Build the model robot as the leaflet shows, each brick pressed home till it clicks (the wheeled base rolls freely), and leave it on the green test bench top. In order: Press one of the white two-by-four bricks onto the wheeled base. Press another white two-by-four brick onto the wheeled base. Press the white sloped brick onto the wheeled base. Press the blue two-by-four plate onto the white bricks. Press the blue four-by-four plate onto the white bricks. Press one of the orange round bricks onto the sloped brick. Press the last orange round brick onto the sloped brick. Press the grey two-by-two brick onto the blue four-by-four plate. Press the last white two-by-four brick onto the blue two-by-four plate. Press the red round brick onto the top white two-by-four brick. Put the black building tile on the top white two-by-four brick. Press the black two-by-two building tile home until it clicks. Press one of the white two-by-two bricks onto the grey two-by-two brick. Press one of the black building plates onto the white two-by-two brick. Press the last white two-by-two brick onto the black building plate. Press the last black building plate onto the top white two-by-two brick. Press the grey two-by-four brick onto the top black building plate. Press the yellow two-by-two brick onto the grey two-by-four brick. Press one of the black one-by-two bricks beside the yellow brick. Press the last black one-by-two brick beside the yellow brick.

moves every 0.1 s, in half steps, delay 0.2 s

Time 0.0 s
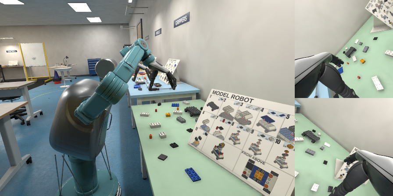C515 R517542459500600500600500502096t515488623i521606624m504606625e467528399 L489546553500600501400500498096t515512623i521394624m504394625e457528619

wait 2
R500502500 L500502500
Re498496498 Le498496502
hold
R500500500e494492497 L500500500e496492504
Re494490495 Le494490503
Re493486495 Le493488505
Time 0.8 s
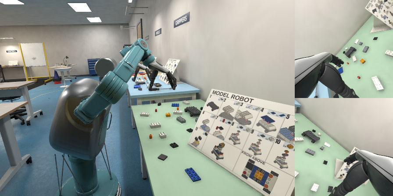C515 R517542459500600500600500502096t515488623i521606624m504606625e467527398 L489546553500600501400500498096t515512623i521394624m504394625e457527620

Re493486495 Le493488505
Re493486495 Le491486505
Re491484495 L502502500e489484505
R500502500e491480495 Le489482507
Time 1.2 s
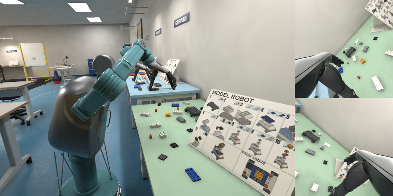C515 R517542459500600500600500502096t515488623i521606624m504606625e465524397 L489546553500600501400500498096t515512623i521394624m504394625e455524621

Re491480495 Le489480507
Re489478495 Le487478507
Re489476495 Le489480507
Re489474495 L500502500e489478507
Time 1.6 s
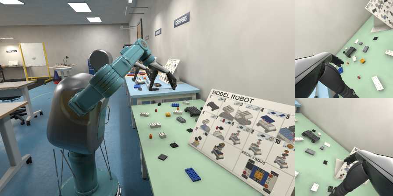C515 R517542459500600500600500502096t515488623i521606624m504606625e463519396 L489546553500600501400500498096t515512623i521394624m504394625e453519622

Re488474497 Le487476505
Re488476497 Le487476505
Re490476497 Le489478505
Re488472497 Le489474505
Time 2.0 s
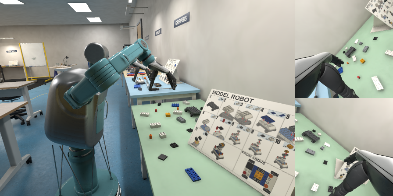C515 R517542459500600500600500502096t515488623i521606624m504606625e460514395 L489547553500600501400500498096t515512623i521394624m504394625e450514623

Re488470499 Le488472503
Re490474499 Le490476503
Re492476499 Le492478501
Re492474499 Le492476501
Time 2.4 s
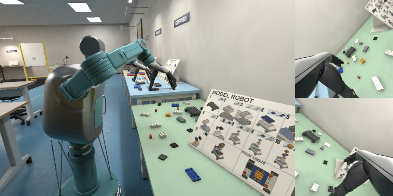C515 R517542459500600500600500502096t515488623i521606624m504606625e458508395 L489546553500600501400500498096t515512623i521394624m504394625e448509624

Re490472499 Le490472501
Re492472499 Le492474501
Re492472501 L500500500e492476501
Re494474501 Le494476499
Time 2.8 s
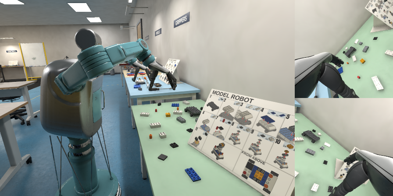C515 R517542459500600500600500502096t515488623i521606624m504606625e456502394 L489546553500600501400500498096t515512623i521394624m504394625e446503624

Re494474501 Le494476499
Re494470501 Le494474499
Re494470503 Le494472499
R500498500e494470503 L500500500e494472497
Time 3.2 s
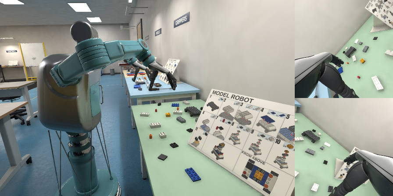C515 R517542459500600500600500502096t515488623i521606624m504606625e455496395 L489546553500600501400500498096t515512623i521394624m504394625e445498624

Re496474504 Le496476500
Re498476502 L500498500e496476500
Re496474504 Le494476497
Re496476504 Le496478498
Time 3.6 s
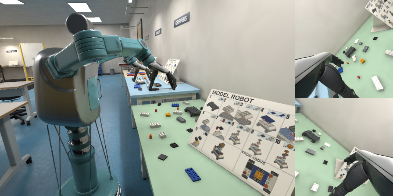C515 R517542459500600500600500502096t515488623i521606624m504606625e454490395 L489546553500600501400500498096t515512623i521394624m504394625e443492623

Re498480504 Le496482498
R500500500e498484502 Le496484500
Re498486502 L500498500
Re498488502 Le498488500
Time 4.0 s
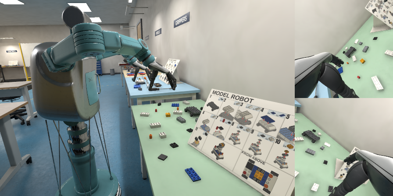C515 R517542459500600500600500502096t515488623i521606624m504606625e453486396 L489546553500600500400500498096t515512623i521394624m504394625e443488623

R500498500
Re498488502 Le498488500
L498498500
hold
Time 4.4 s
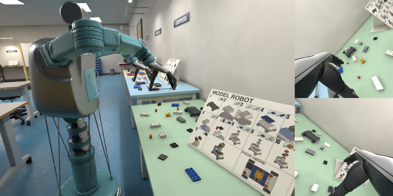C515 R517542459500600500600500502096t515488623i521606624m504606625e453484397 L489546553500600500400500498096t515512623i521394624m504394625e443486622

Re500496500 Le500498498
hold
hold
hold
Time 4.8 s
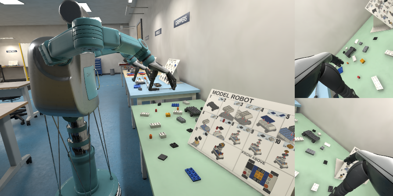C515 R517542459500600500600500502096t515488623i521606624m504606625e453482397 L489546553500600501400500498096t515512623i521394624m504394625e443485622

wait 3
Li501500500m501500500
Li502500500m502500500
Li502500500
hold
hold
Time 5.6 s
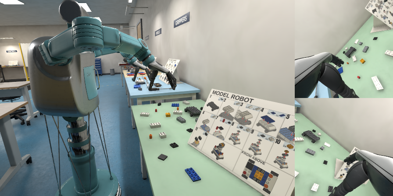C515 R517542459500600500600500502096t515488623i521606624m504606625e453482397 L489546553500600500400500498096t515512623i523394624m506394625e443485622

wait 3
Le500532502
Le497558510
Le497564506
Le498564500
Le496562498
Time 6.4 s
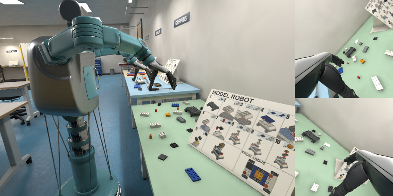C515 R517542459500600500600500502096t515488623i521606624m504606625e453482397 L489546553500600500400500498096t515512623i523394624m506394625e442495623

Le496562496
Le497564492
L502502500e495566487
Le494566481
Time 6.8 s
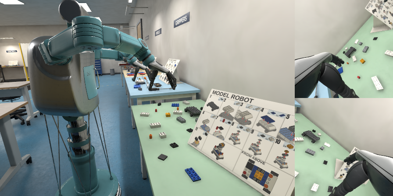C515 R517542459500600500600500502096t515488623i521606624m504606625e453482397 L489546553500600500400500498096t515512623i523394624m506394625e441508622

Le495566477
Le495568473
L500500500e494570467
Le492570461
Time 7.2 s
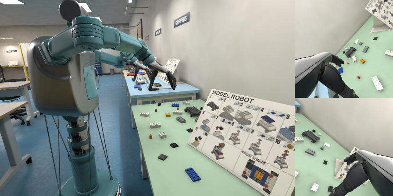C515 R517542459500600500600500502096t515488623i521606624m504606625e453482397 L489546553500600500400500498096t515512623i523394624m506394625e440523618

Le491568455
Le492564451
Le494544463
hold
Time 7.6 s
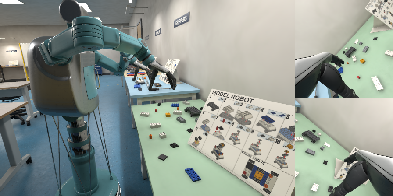C515 R517542459500600500600500502096t515488623i521606624m504606625e453482397 L489546553500600499400500498096t515512623i523394624m506394625e438537608

L500500502
hold
L500500500
L500504498t500497501i500506501m500503500
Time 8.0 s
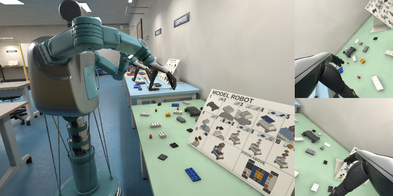C515 R517542459500600500600500502096t515488623i521606624m504606625e453482397 L489546553500600500400500498096t515512623i523394624m506394625e438539607

L501520494502502500500t500492501i500508501m500509500e493496509
L501540490502506500500t500490501i501507501m500510500e486496518
L502558486500510500500t500494500i501505500m500505500e476508517
L502576480498514500500t500499500i500501500e469522510
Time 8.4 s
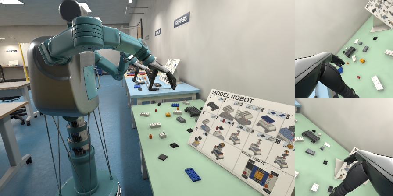C515 R517542459500600500600500502096t515488623i521606624m504606625e453482397 L489549552500600501400500499091t515506624i523402625m506400625e436539608

L503588476498516500500t500491501i500506500m500505500
L503594476500516500500t500499500i500501500m500502500e460536493
L503598478500516498500
L503598478500516498500i500498500
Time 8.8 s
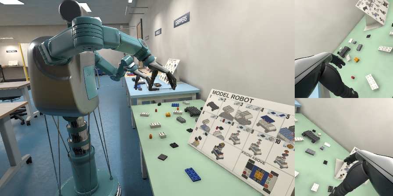C515 R517542459500600500600500502096t515488623i521606624m504606625e453482397 L490566548499600501400499510078t515499625i524407626m506405625e429545609

L502596480500516500500
L502590480498516500500
L502578486498514498500
L501564490500510498500
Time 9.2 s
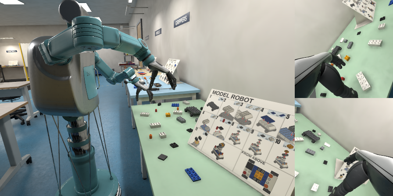C515 R517542459500600500600500502096t515488623i521606624m504606625e453482397 L491587543499600501402499521081t515501624i524405626m506405625e423550607

L501548494500506500500
L500534498498504500500
L500518500
hold
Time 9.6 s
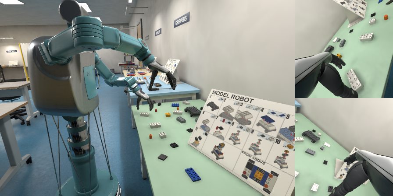C515 R517542459500600500600500502096t515488623i521606624m504606625e453482397 L491599541500600501404500528081t515501624i524405626m506405625e421552605

hold
L500512498t500496500i500503500m500503500
L500528496t500495500i500504500m500505500
L500532496t500495500i500504500
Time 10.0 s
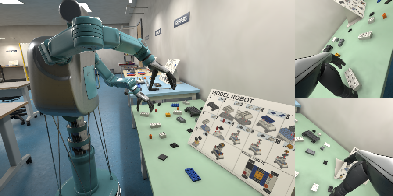C515 R517542459500600500600500502096t515488623i521606624m504606625e453482397 L491601541500600500404500528081t515501624i524405626m506405625e420553605

L500526498t500495500i500504500m500505500
L500516500t500495500i500504500m501505500
Lt500495500i500504500m501505500
Lt500495500i500504500m500505500
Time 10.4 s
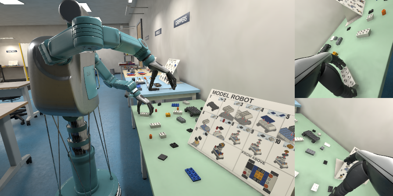C515 R517542459500600500600500502096t515488623i521606624m504606625e453482397 L491607541500600500404500528069t515495624i524411626m506411625e419554603

Lt500495500i500504500m500505500
Lt499500500i500504500m499500500
Li500505500m500499500
L500496500t501484499i499506500m500508499
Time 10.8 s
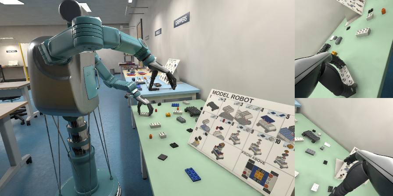C515 R517542459500600500600500502096t515488623i521606624m504606625e453482397 L491607541500600500404500528061t516491624i524415626m506416625e419554603

L500480500500496500500t503466495i499513499m500516497
L502464502500490500500t504455488i498520497m499521494
L503454510500484500500i498521497m499521494
L504450519500480500500t504456487i498523496m499523494e507492509
